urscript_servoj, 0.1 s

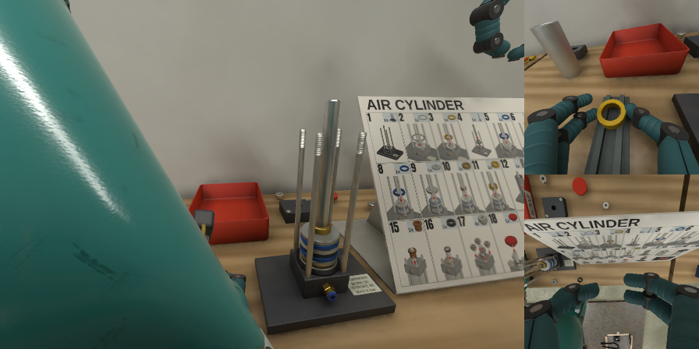R joints 114 86 -90 91 -68 99 -62, 442 -379 306, 0 0 -100, 0 -100 0, 29, tips 0 -24 129, 12 22 130, -12 22 130. L joints 105 11 -123 116 -141 98 53, 430 45 28, 86 20 -47, 10 -97 -23, 38, tips 0 26 146, 12 -34 147, -12 -24 148. Torso joints 487. Base. Head -9 17. Camera 200 -14 239, 94 -14 -30, -15 -99 0
servoj([1.9974, 1.4985, -1.5663, 1.5796, -1.1806, 1.7284, -1.0782]) # right
rq_move(197) # right
set_thumb([0.000, -0.024, 0.129]) # right
set_index([0.012, 0.022, 0.130]) # right
set_middle([-0.012, 0.022, 0.130]) # right
servoj([1.8401, 0.1944, -2.1436, 2.0215, -2.4665, 1.7177, 0.9175]) # left
rq_move(179) # left
set_thumb([0.000, 0.026, 0.146]) # left
set_index([0.012, -0.034, 0.147]) # left
set_middle([-0.012, -0.024, 0.148]) # left
set_torso([0.487])
set_base([0.000, 0.000, 0.0000])
set_head([-0.1510, 0.3003])

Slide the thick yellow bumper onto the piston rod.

servoj([1.8487, 0.2002, -2.1370, 2.0339, -2.4604, 1.7214, 0.9167]) # left
rq_move(209) # left
set_thumb([0.000, 0.019, 0.144]) # left
set_middle([-0.012, -0.015, 0.146]) # left
set_head([-0.1526, 0.3002])
